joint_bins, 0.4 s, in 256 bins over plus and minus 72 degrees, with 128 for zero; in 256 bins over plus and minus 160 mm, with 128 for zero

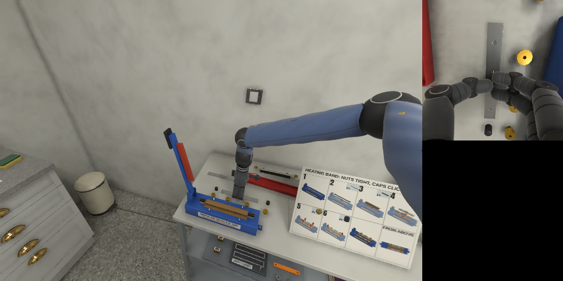R joints 97 16 -121 89 -61 6 -7, 804 -33 18, 0 0 -100, -98 19 0, 0, tips 0 -11 159, 15 8 160, -15 8 160. Torso joints 730. Camera 146 11 767, 83 14 -54, 16 -99 0

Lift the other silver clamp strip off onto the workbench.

128 128 128 128 128 128 128 24 128 117 129 128 139 129 128 138 129 128
